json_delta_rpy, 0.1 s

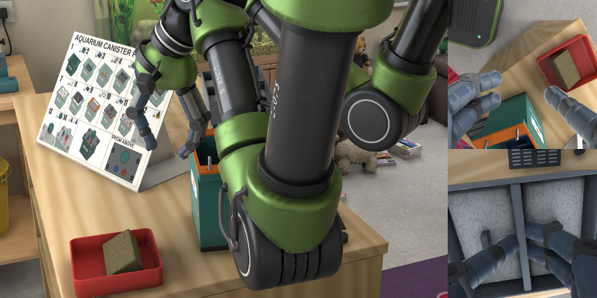R 520 -320 278, -4 -6 -100, -64 76 -2, 2, tips 0 -10 144, 12 9 146, -12 9 146. L 432 -1 291, 0 0 -100, 98 21 0, 40, tips 0 30 146, 12 -28 146, -12 -28 147. Base. Camera -134 695 672, 51 -76 -40, -83 -55 -2

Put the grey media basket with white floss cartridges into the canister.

{"right": {"position": {"x": -5.0, "y": 13.8, "z": -1.6}, "rotation": {"roll": 0.0, "pitch": 0.1, "yaw": 0.2}, "grip": 0.00}}
